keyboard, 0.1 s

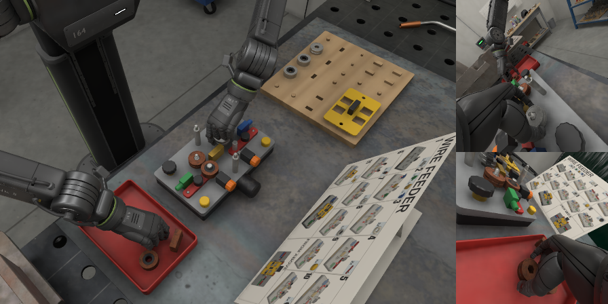R -165 756 318, 0 100 0, 99 0 -11, 29, tips 12 10 104, 13 68 105, 5 37 62, -8 34 55, -18 33 50. L -18 706 545, 0 100 0, 69 0 73, 24, tips 12 -14 104, 12 -64 105, 5 -38 53, -9 -36 47, -18 -35 43. Base. Camera 778, 0 82 58, 100 0 0

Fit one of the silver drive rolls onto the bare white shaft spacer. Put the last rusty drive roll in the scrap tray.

L> z6 thumb 0 1 0 index 0 -2 0 middle 0 1 3 ring 0 2 2 little 0 1 1
